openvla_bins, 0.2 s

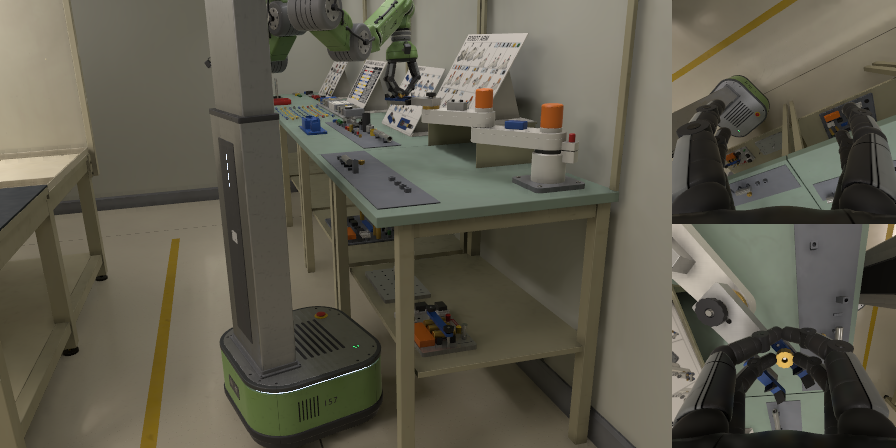R 206 -407 1823, 6 97 23, -99 9 -12, 0, tips 18 -8 143, 18 5 141, -18 17 147, -18 -17 146. L -382 -463 2170, 5 95 30, 27 -30 91, 126, tips 18 74 147, 18 -74 147, -18 -74 147, -18 74 147. Base. Camera 1196, -4 -95 -30

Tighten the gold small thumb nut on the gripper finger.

123 128 129 131 209 153 0 128 127 129 128 130 129 128 130 129 128 127 129 128 128 128 128 128 128 255 128 128 128 128 128 128 128 128 128 128 128 128 128 128 128
